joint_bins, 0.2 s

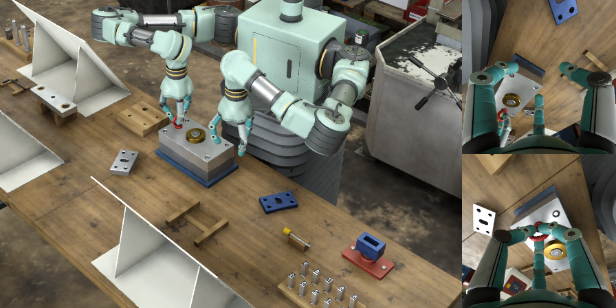R joints 99 45 -84 137 -117 116 124, 344 -183 122, 2 -1 -100, -33 95 -1, 10, tips 0 -14 146, 13 0 145, -11 7 146. L joints 94 21 -72 118 -126 132 105, 383 50 164, 0 0 -100, 57 82 0, 76, tips 0 46 147, 40 -23 147, -40 -23 147. Torso joints 325. Camera 1532 830 1243, -64 -44 -63, -57 82 1

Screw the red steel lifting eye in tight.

121 128 136 129 122 137 183 18 128 130 128 127 127 128 128 128 128 128 128 128 128 128 128 128 136 128 128 128 128 128 128 128 128 128 128
